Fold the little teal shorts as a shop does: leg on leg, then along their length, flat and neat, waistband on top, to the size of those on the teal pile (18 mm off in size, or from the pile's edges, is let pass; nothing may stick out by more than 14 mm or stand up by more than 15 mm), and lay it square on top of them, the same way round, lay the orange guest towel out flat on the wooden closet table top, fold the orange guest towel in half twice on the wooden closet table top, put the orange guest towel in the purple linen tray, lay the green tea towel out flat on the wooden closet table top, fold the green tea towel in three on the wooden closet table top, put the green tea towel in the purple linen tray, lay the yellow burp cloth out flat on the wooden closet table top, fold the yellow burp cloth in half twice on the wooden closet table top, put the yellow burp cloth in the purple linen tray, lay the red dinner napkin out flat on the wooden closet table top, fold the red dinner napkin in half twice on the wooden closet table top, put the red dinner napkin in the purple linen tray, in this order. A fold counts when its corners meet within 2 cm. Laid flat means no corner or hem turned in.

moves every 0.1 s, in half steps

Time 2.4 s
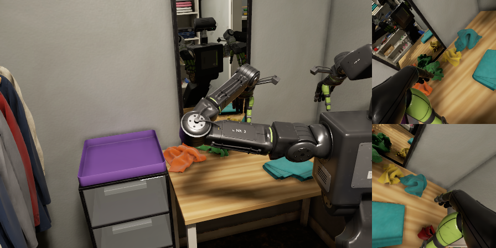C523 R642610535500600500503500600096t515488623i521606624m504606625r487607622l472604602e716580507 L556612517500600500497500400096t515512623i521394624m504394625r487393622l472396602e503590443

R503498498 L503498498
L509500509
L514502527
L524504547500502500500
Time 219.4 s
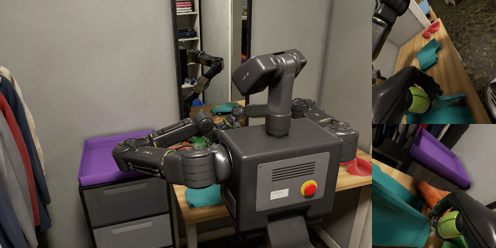C523 R524669558487599501401487509000t516542623i521557626m504557625r488551621l472553609e615610515 L534651492500600500410500457000t513450620i526449625m504443627r487452622l473451609e443620462

R457506489m500496499 L421518483
R462514488501500502500 L421528483
R463512490 L424532484
R463518490500500503500 L428538486498498501500
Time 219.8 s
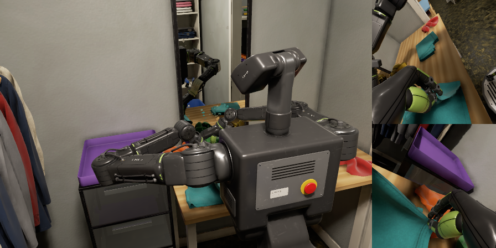C523 R515672557486599502401486509000t516542623i521557626m504556625r488551621l472553609e608612515 L517658488500600500410501456000t513450620i526449625m504443627r487452622l473451609e432620443

R467522492t501513495 L435546488
R470524492 L441550491
R472528493501500502500 L449554491501498502500
R478528494 L456554490
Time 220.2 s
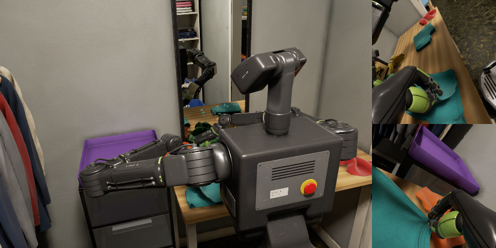C523 R508679555485599501402485509000t516542623i521557626m504556625r488551621l472553609e601617514 L504669486500600500411500455000t513450620i526449625m504443627r487452622l473451609e427620428

R486524495501500502500m500496498 L469546491
R490516497i499490496 L481532494
L492514496
R500500497
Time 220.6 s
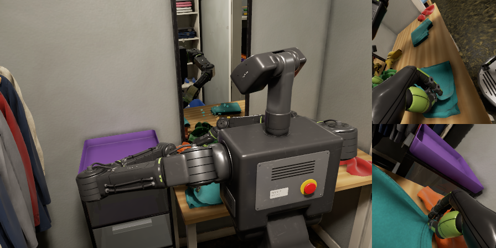C523 R506682555484599501402484509000t516542623i520557626m504556625r488551621l472553609e597620513 L500675486500600500411500455000t513450620i526449625m504443627r487452622l473451609e426620423

hold
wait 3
R503496498 L504496499
R504496499
L504498499
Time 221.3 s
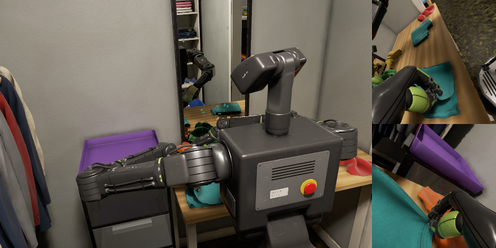C523 R506682555484599502402484509000t516542623i520557626m504556625r488551621l472553609e598620513 L500675486500600500411500455000t513450620i526449625m504443627r487452622l473451609e426621423

hold
hold
hold
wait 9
R500502497 L499510498
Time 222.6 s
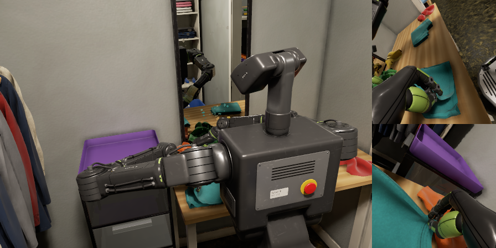C523 R506682555484599502402484509000t516542623i520557626m504556625r488551621l472553609e598620513 L500675486500600500411500455000t513450620i526449625m504443627r487452622l473451609e426621423

R498510497 L495522496500498500500
R496516495 L490536493
R498518497 L488542494500498500500
R498516497 L492538496
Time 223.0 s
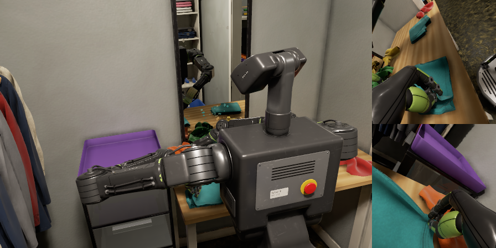C523 R505685555484599502402484509000t516542623i520557626m504556625r488551621l472553609e596622512 L498682485500600500411500454000t513450620i526449625m504443627r487452622l473451609e426622421

R499514496 L498528497
R500510497 L499522498
R502510499 L498520497
R502506499 L500514497
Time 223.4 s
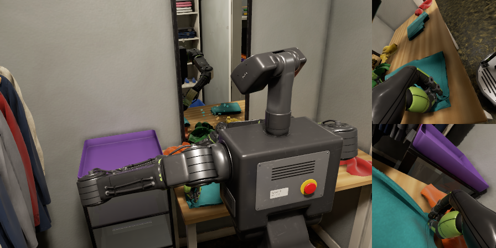C523 R504688555484599502402484509000t516542623i520557626m504556625r488551621l472553609e595625511 L497688485500600500411500454000t513450620i526449625m504443627r487452622l473451609e427624420

R502504499 L500510497
R502502499 L500506497
hold
hold
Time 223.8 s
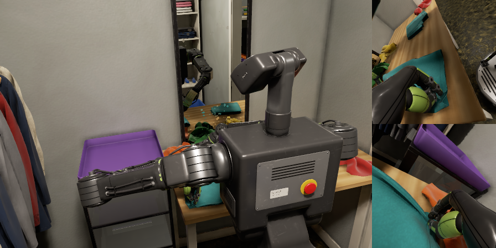C523 R504689554484599502402484509000t516542623i520557626m504556625r488551621l472553609e594625511 L497690484500600500411500454000t513450620i526449625m504442627r487452622l473451609e427624420

hold
Rt501510497i500491497m500497499 L500500497t505480490i494514494m501513494l499499500
R499496498t501508497i500492497 Lt504494497i494506497m501507496r500495500l499495500
R496496498t500505498i500494498m500498499r500502500l500502500 L498500497t502509503i495497500m501501498r500489501l499490500
Rt500496500i500500499m500502500r500507500l500506500 L495498496t502515504i496493500m501498498r500490500
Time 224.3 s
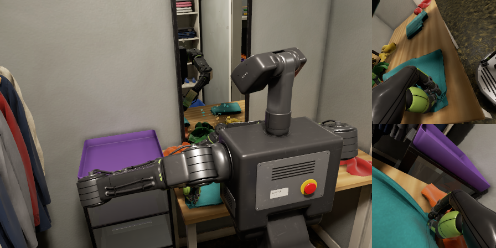C523 R503689555484599502402484509000t516542623i521557626m504556625r488552621l472554609e593625511 L496690484500600500411500454000t511452620i523446625m504440627r487445622l472444609e427624420

R498496497t499491501i500503500m500504500r500508500l501507500 L495498496t504521505i498489500m501496498r501492499l500492500
R496496498t499489501i500506500m500506500r500509500l500507500 L498496497t505519503i497491499m500497498r500495499l500494500
Rt499490501i500507500m500506500r500507500l500507500 L498496497t502512501i498491500m500494500r500493500l500493500
R500496497t500493501i500506500m500505500r500507500l500507500 L498494497t500505500i500495500m500495500r500493500l500493500
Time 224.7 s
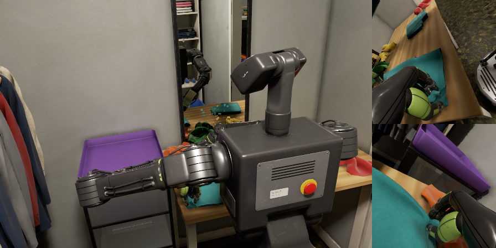C523 R502689554484599502402484509017t515531624i521563625m504563625r488563621l472564609e592625511 L495690484500600500411500454023t516473625i520435625m504436625r487437622l472435609e426623419

R502494496i500504500m500504500r500505500l500506500 L498494497t499502500i501494501m500494501r500493500l500493500
R500492497t500496500i500504500m500504500r500504500l500505500 L498494497t499502500i501494501m500494500r500495500l500494500
R502490499i500502500 L498492497500498500500i500497500m500496500
R502486496 L499486498500494500500m500499500
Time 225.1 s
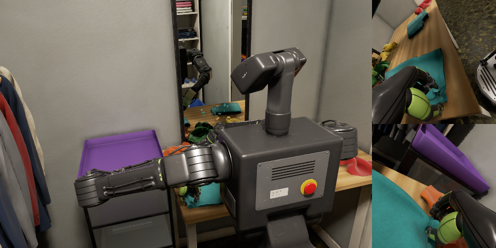C523 R502688554484599502402484509026t515526624i521567625m504567625r488567621l473569609e592625511 L494689483500600500412500453031t515475625i521430625m504430625r487431622l472428609e426622417

R504476495 L499474498500492500500i500501500
R505466494 L498464497500492500500i500501500m500501500
R505458494 L498458497500492500500
R507456492e513466511 L500456500500492500500
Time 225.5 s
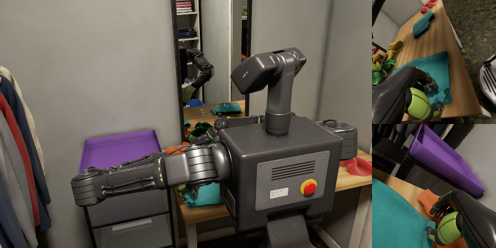C523 R503681553484599502402484509026t515526624i521567625m504568625r488568621l473570609e595621513 L493681483500600500415500447030t515476625i521431625m504430625r487431622l472428609e425619415

R506460491 L500462500500492500500
R507464492500502500500t500499500i500501500m500501500r500501500l500501500 L500472497500492500500
R511470492499508498500 L502484499500494500500
R519474489499514498500t500498500i500502500m500502500r500503500l500503500
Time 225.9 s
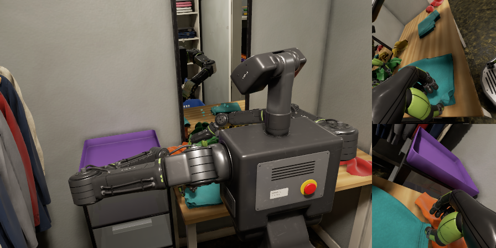C523 R504674552485599502402485513028t514525624i521568625m504569625r488569621l473570609e599614514 L493676483500600500418500443030t515476625i521431625m504430625r487431622l472428609e425617414

R532478486499516498500i500502500r500502500l500502500
R544480483498518497500t501497500i500503500m500502500r500503500l500503500
R559482482499520496500
R571484478499518496500t500497500i500503500m500502500r500502500l500502500e558430497
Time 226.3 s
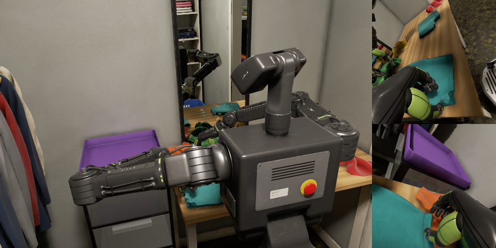C523 R515670549488599504404487526033t515522624i521571625m504571625r488572621l473574609e609602516 L493676483500600500418500443030t515476625i521431625m504430625r487431622l472428609e425617414

R583484474498518497500m500502500e559424492
R590484471498520497500t500498500i500502500m500503500r500502500l500502500e561426485 L502498499
R598490471498520497500l500502500e577458483
R597492474498518497500t500498500i500502500m500502500r500502500l500502500e593496482
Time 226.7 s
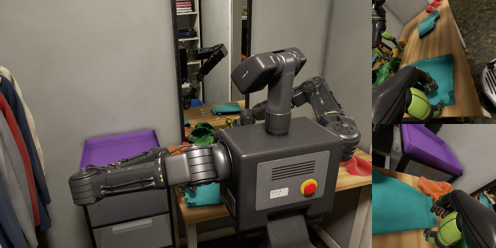C523 R537667543491599504409490541038t515520624i521574625m504574625r487574621l473576609e629589512 L492676483500600500418500443030t515476625i521431625m504430625r487431622l472428609e425616414

R586496482498514497500i500501500e583510481
R565500484498510497500
R534496492499506498500
hold
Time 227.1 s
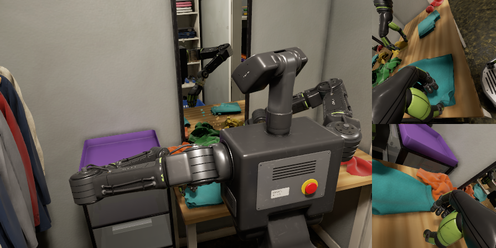C523 R546667541492600504411491545040t515519624i521574625m504574625r487575621l473576609e638590509 L493676483500600500418500443030t515476625i521431625m504430625r487431622l472428609e425616414

R500498497
hold
hold
hold
R488512497500494497500t500503500i500499500m500499500r500497500l500497500
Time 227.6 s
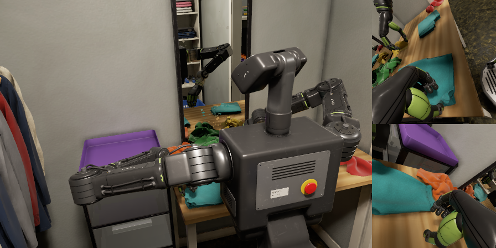C523 R546667541492600504411491545040t515519624i521574625m504574625r487575621l473576609e638589509 L493676483500600500418500443030t515476625i521431625m504430625r487431622l472428609e425616414

R468528494499486496500t501508499i500496499m500498499r500494500l500495500
R453544490498476494500t500505500i500495500m500495500r500495500
R446552487498470494500t500509500i500490500m500490500r500491500l500491500
R456552487499468491500t500509501i500490501m500489501r500489500l500488500
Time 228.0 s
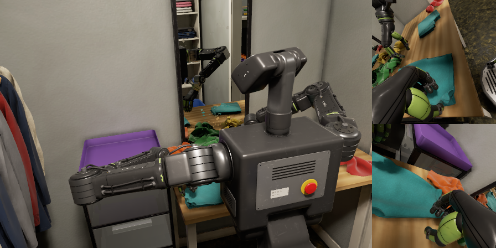C523 R536676539496600501405496531028t515526624i521568625m504569625r487568622l473570609e626594513 L493677483500600500418500443030t515476625i521431625m504430625r487431622l472428609e425616414

R470544490499470491500t500509500i500489500m500488500r500490500
R486536495499480496500t500501500i500498500m500499500r500495500l500496500
R497532500500492500500t500507498i500495499m500497499r500498500l500498500e487530502
R503528500t500500499i500499500m500499500r500499500e491520501
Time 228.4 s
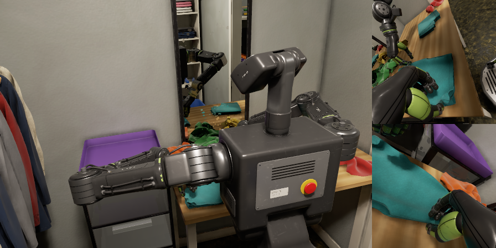C523 R532685538500600500401500516012t515533624i521560625m504561625r487559622l472561610e621603515 L493676483500600500418500443030t515476625i521431625m504430625r487431622l472428609e425616414

R503526500t500506498i500495498m500496499e491518501
R502524499t501510497i500493498m500496499r500495500l500496500
R502518499t501513496i500492497m500496498r500496500
R502514499
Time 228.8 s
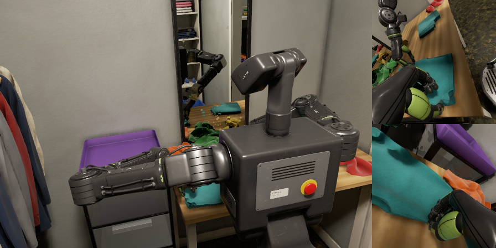C523 R532691538500600500401500516000t516543621i521553623m504556624r487555622l472557610e620607515 L493676483500600500418500443030t515476625i521431625m504430625r487431622l472428609e425617414

R502512499t499492503i500504502m500502502r500498500l500498500
Rt500497502i500501501m500501502
Rt501505499i499497500m500499501l500498500
Rt501511496i500496499m500498500r500499500l500498500
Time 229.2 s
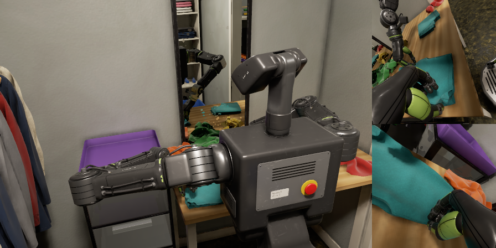C523 R532692538500600500401500516000t515541623i521553624m504554623r487553622l472555610e619608515 L493676483500600500418500443030t515476625i521431625m504430625r487431622l472428609e425617414

Rt500495502i500505502m500504502r500506500l500505500
R504500499i500507502m500506503r500508500l500505499
R504494499t500494502i500508502m500507503r500506500l500505500
R504482499i501507502l500502500
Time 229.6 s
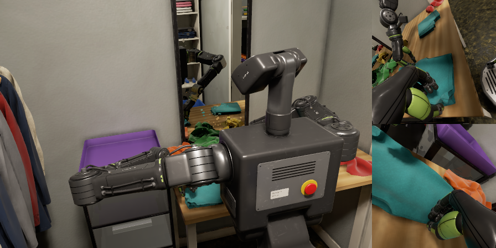C523 R532691538500600500401500516004t515537624i521556625m504556625r488559621l472559609e619607515 L493676483500600500418500443030t515476625i521431625m504430625r487431622l472428609e425617414

R503470500i501505501m500505502r500499500
R501466504i500501500m500502500
R499470513i500498499m500498499
R495476541i500497499
